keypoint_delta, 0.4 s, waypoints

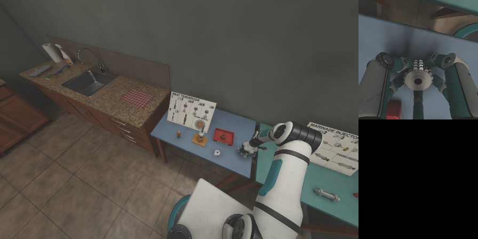R 544 956 400, 0 100 0, -92 0 -39, 45, tips 0 -30 147, 29 -10 146, 18 25 147, -18 25 147, -30 -10 147. Base. Camera 982, 0 79 62, 100 0 0

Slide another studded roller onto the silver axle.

R500485500483500493517500507t500532478i458513468m474463466r526463466l543514467 B500500500
